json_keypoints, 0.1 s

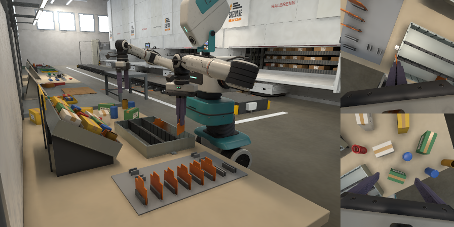R 412 -367 1037, 0 0 -100, -50 -87 0, 128. L 301 189 967, 0 1 -100, 62 -79 0, 2. Base. Camera 747 1058 1259, -40 -88 -25, -91 41 1
{"right": {"points": [412.6, -366.6, 1157.3, 449.2, -302.8, 1037.0, 375.8, -431.4, 1037.5]}, "left": {"points": [300.2, 188.1, 1087.4, 307.6, 180.2, 967.4, 294.0, 197.5, 967.5]}, "base": [0.0, 0.0, 0.000]}

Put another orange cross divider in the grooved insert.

{"right": {"points": [412.5, -367.0, 1157.2, 449.1, -303.0, 1037.0, 375.7, -431.5, 1037.4]}, "left": {"points": [300.1, 152.2, 1088.4, 304.8, 143.5, 968.4, 295.1, 161.0, 968.5]}}
